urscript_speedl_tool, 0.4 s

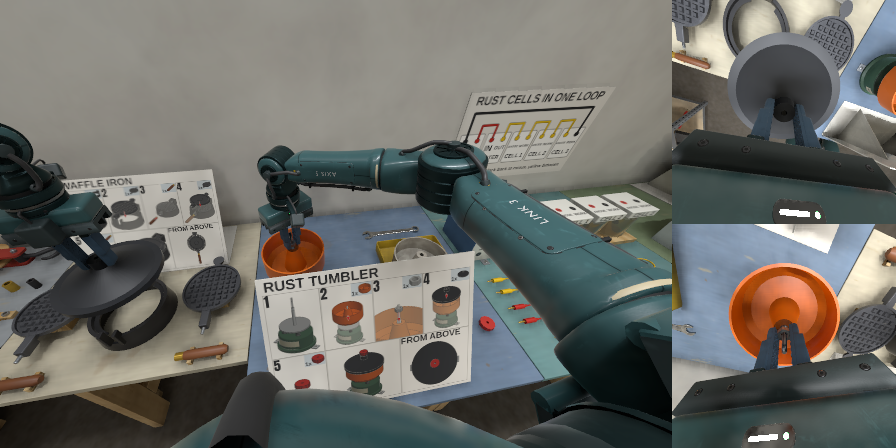R -110 428 427, 1 100 1, -77 1 -64, 16. L -422 327 281, 0 100 1, 96 0 27, 27. Base. Head -16 41. Camera 616, 0 66 76, 100 0 0

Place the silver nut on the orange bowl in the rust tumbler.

speedl(in_tool([-0.001, 0.000, 0.020, 0.00, 0.00, 0.00]), a=5) # right
rq_move(255) # right
speedl(in_tool([0.000, 0.000, 0.000, 0.00, 0.00, 0.00]), a=5) # left
rq_move(252) # left
set_base([0.000, 0.000, 0.000])
set_head([0.00, 0.00])
